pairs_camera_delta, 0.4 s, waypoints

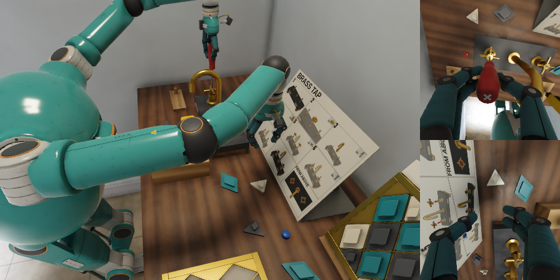R 169 0 827, 2 76 65, -97 16 -16, 44, tips 0 -31 146, 12 30 147, -12 30 147. L 6 -325 1022, 2 76 65, 33 61 -72, 16, tips 0 16 144, 12 -19 146, -12 -14 146. Base. Camera 692, -2 -76 -65

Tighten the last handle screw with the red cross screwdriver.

R: position x=+1 y=-1 z=+0 rotation rx=-0.1 ry=-0.1 rz=+0.2 grip=-1 thumb thumb_x=+0 thumb_y=+0 thumb_z=+0 index index_x=+0 index_y=+0 index_z=+0 middle middle_x=+0 middle_y=+0 middle_z=+0 | L: position x=+0 y=+9 z=+11 rotation rx=+0.0 ry=+8.4 rz=+7.9 grip=-15 thumb thumb_x=+0 thumb_y=-24 thumb_z=-13 index index_x=+0 index_y=+22 index_z=-8 middle middle_x=+0 middle_y=+18 middle_z=-8 | base forward=+0 left=+0 turn_left=+0.0
